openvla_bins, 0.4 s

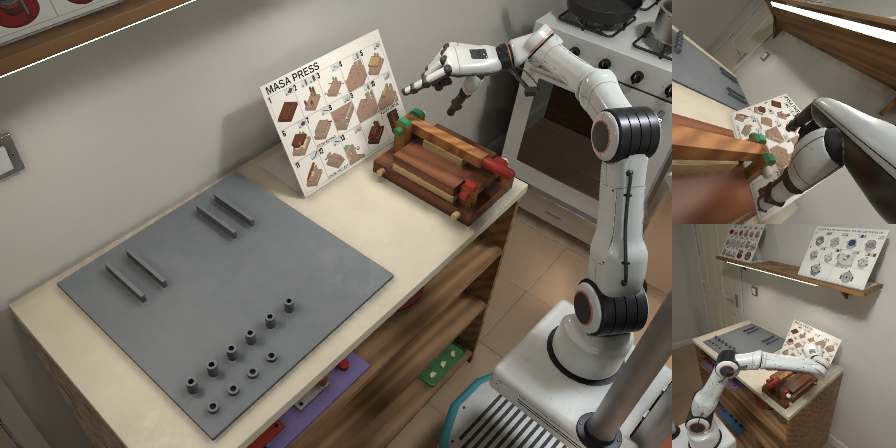R 243 -319 1573, -56 49 67, -83 -25 -50, 92, tips 21 -12 176, 21 141 179, 9 62 106, -14 57 94, -30 55 84. Base. Camera 1070, 1 -71 -71

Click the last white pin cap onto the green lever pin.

121 132 122 153 121 85 173 128 128 128 128 128 128 128 128 128 128 128 128 128 128 128 128 128 128
